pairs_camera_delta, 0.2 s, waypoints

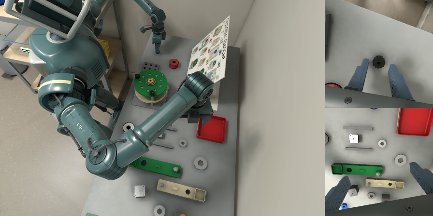R 88 49 694, -4 51 86, 100 -3 6, 110. L -29 -365 1193, -4 51 86, 12 -85 51, 37. Base. Camera 883, 3 -51 -86

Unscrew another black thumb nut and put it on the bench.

L: position x=+0 y=-11 z=-22 rotation rx=-0.5 ry=+4.4 rz=+7.4 | base forward=+0 left=+0 turn_left=+0.0
